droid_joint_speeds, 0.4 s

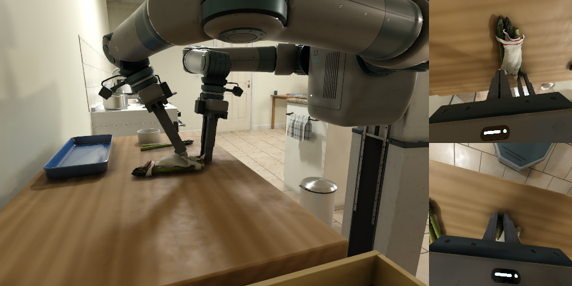R joints 92 15 -97 117 -99 84 -92, 491 24 18, 13 3 -99, -27 96 -1, 18. L joints 96 28 -98 87 118 -93 -110, 563 120 71, -42 -8 -91, 20 -98 0, 2. Torso joints 669. Base. Camera 539 742 235, -10 -96 -24, -99 11 -2

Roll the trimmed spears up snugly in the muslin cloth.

[0.00, 0.01, 0.00, 0.10, -0.01, 0.01, 0.08, 0.88, 0.00, 0.00, 0.00, 0.00, 0.00, 0.00, 0.00, 0.98, 0.000, 0.000, 0.000, 0.000]
